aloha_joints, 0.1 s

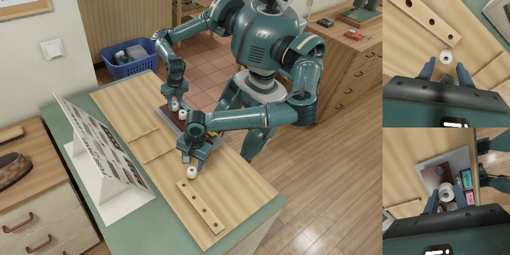R joints 61 30 -69 108 -113 102 166, 408 -97 77, 0 0 -100, -100 8 0, 35. L joints 97 35 -111 78 -81 75 64, 546 219 101, 0 0 -100, 39 -92 0, 51. Torso joints 435. Base. Camera 910 639 873, -44 -53 -73, -80 59 5
[1.692, 0.619, -1.935, 1.365, -1.406, 1.304, 1.110, 0.47, 1.059, 0.529, -1.209, 1.892, -1.965, 1.784, 2.891, 0.32, 0.435, 0.000, 0.000, 0.000]

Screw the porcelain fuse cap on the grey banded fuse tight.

[1.692, 0.620, -1.935, 1.364, -1.405, 1.304, 1.109, 0.47, 1.061, 0.524, -1.211, 1.889, -1.965, 1.782, 2.885, 0.45, 0.435, 0.000, 0.000, 0.000]
